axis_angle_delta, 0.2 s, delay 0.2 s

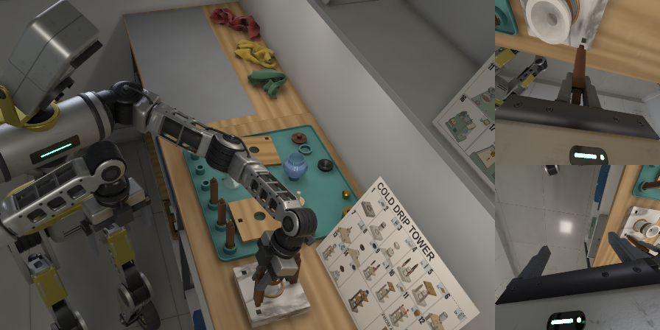R 404 4 361, 0 0 -100, 0 100 0, 110. L 575 248 168, -14 -35 -92, 93 -36 -1, 19. Base. Camera 1059 -234 1205, -54 48 -69, 63 77 4

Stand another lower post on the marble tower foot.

right position: 0.0 0.0 0.0
left position: 0.4 0.2 -1.5; rotation: 0.65 -0.76 0.02 0.8; gripper: 0.0
base: 0.0 0.0 0.0
